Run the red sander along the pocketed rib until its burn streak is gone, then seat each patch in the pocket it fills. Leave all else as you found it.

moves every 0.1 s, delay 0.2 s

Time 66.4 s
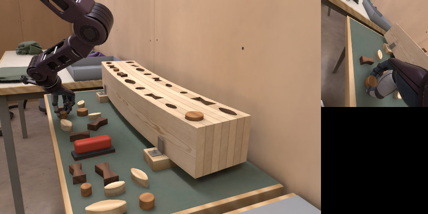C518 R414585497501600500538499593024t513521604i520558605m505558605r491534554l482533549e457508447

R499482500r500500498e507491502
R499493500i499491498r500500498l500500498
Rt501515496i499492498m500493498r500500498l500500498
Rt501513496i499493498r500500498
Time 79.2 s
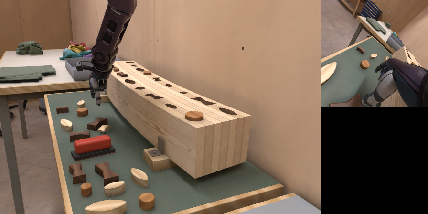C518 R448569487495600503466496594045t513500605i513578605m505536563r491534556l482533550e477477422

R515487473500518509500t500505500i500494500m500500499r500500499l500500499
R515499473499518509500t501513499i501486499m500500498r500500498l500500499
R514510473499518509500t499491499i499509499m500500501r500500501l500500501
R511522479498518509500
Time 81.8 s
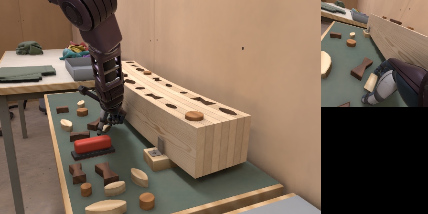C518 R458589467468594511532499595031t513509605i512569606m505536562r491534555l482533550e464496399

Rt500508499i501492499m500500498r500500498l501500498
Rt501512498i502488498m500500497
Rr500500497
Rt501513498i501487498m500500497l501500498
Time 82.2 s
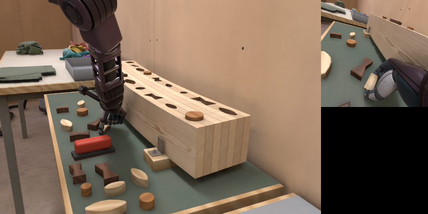C518 R458589467468594511532499595026t512513604i513566605m505536560r491534554l482533548e464496399

R499498500r500500498
R499496500m500500497r500500498l500500498
R499495500499500496500i501488499r500500498l500500498
R499496498497499490500t501511499i501489499m500500497r500500498
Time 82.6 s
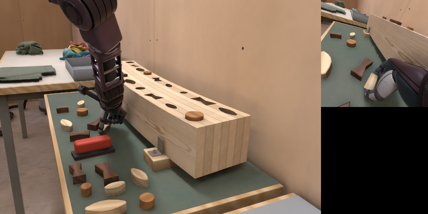C518 R458588466468594511532499595026t513513604i513565605m505536557r492533552l483533546e464496399

R499496496495498485500i501490499r500500498l500501498
R499496496494498483500t501509499i501491499m500500498r500501498e491504487
R499497496495498482500t501508499i501492499m500501498e492505490
R499498496495498482500t500507499i500493499m500501499l500501499e492505492
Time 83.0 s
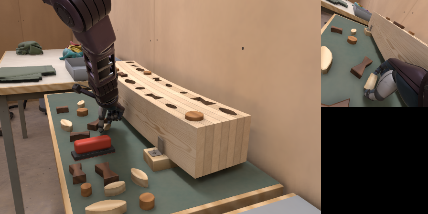C518 R458586465486599505530500595026t513513604i513566605m505536555r492533549l482534544e461497394

R499498496495498483500t500506499i500494499m500501500r500501500l500501500
R498499496495498483500m500500502
R498500496495498483500t500507499
R499500496496498483500t500510499i501491499m500500501r500501500
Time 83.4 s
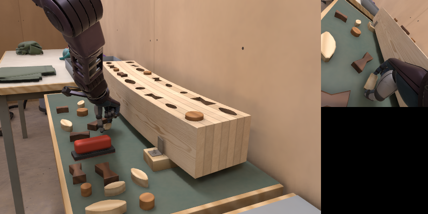C518 R459585462514599496527500596027t513512604i512566605m505537555r492535549l482535544e457499391

R499500496496498483500t501512499i502489499m500500499r500501499
R499502495496498482500l500500499
R499502496496498482500m500501498
R499502496496498482500t501510499r500501499
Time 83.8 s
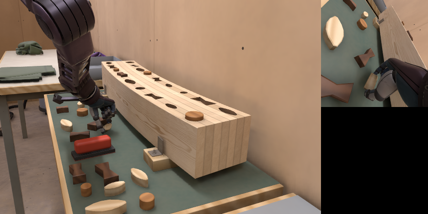C518 R459585460538592491524499597026t513513604i513566605m505537554r492536548l482535544e454504391

R499502496495498483500
R499503496496498483500t500509499i500490499
R500504496496498482500t500508499i500491499
R500504495496498482500i500492499
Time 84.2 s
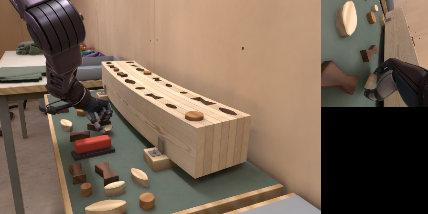C518 R460585459557581488521500598027t513513605i513566605m505538553r492536547l482535543e449509391

R500505495496498482500t500507499i500493499m500499501r500499501l501500501
R500505495497498482500t500506499m500499502e489513507
R499504497498499486500i501494499r500499502l501499502
R499503499m500500502
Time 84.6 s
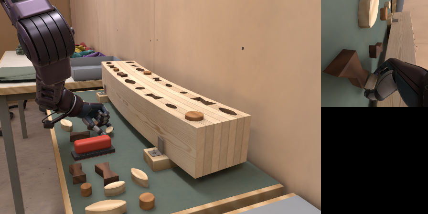C518 R460586456576563486518500598027t513512604i512566605m505537554r492536548l482535544e444515393

Rt501509499i501492499
Rt501512499i501489499m500500499r500500499l500500499
Rt502513498i501487498
Rm500500498r499501498
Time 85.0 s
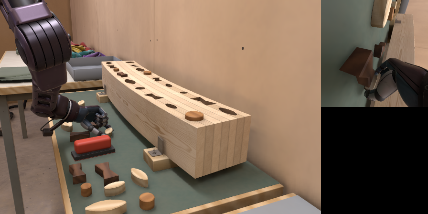C518 R460587456580558486518499598026t512513604i512566605m505537555r492535549l482534545e442516395

Rt502511498l500501499
Rt501506500i501494500
Rt499500500i501500500m500500501r501499501l500500501
Rt500498500i500502500r501499501l500499501
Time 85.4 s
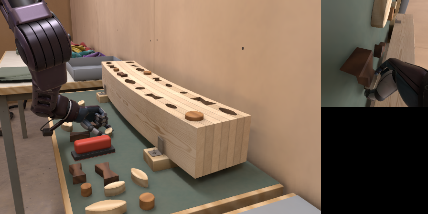C518 R460587456580558485518500598026t513513604i512566605m505537554r491536548l482535543e442516394

Rt500496500i500504500
Rt501490500i500509500m500500502r500500502l500500501
Rm500499504r500498503l501499502
Rt500494500i500505500m500499506l501498503
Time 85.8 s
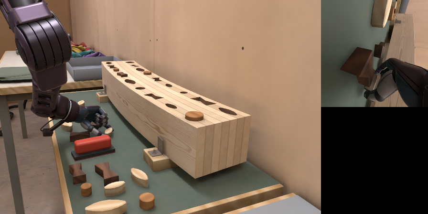C518 R460587456580558485518500598033t512509604i512571605m505537555r492535549l482534544e442516394

Rm500500505r500498503l500499504
R500498501m500500504r500500502l500500503
R499495501r500500502
R500490500500500503500l500500501e501494490
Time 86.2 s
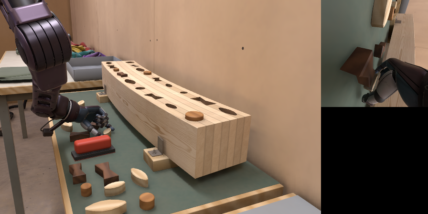C518 R460587456580558485518500598041t512503604i512576605m505537561r492533553l482533548e442516394

R500485500501500508500r500500502l500500501e505488485
R501481500502500513500
R501479500503500516500
R501483501502500514500
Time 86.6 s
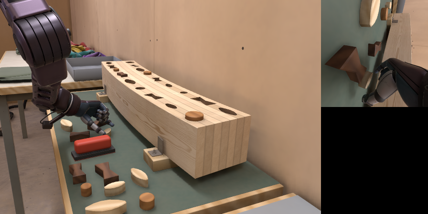C518 R460580456571569487518500598041t512503604i512576605m505536562r492533555l482533550e445511390

R500491501501499508500
hold
hold
hold
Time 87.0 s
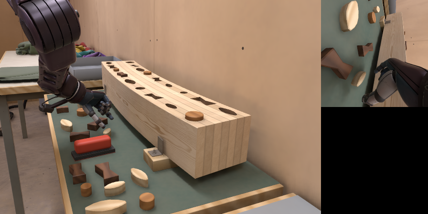C518 R460577456564576489517500598041t512503604i512576605m505536562r492533555l482533550e449506387

Ri500501500m500500501
Rt500497500i502504500m500501510
Rt500492500i505509500m499510528
Rt500489499i505509500m499535540
Rt500490499i506508499m500546533
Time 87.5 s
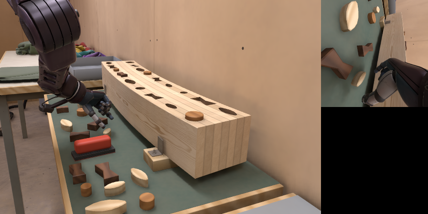C518 R460577456564576489517500598046t512500604i514580606m505537573r492533555l482533550e449506387

Ri504505499m501543516
Ri502503499m501525502
Rm501512499
hold
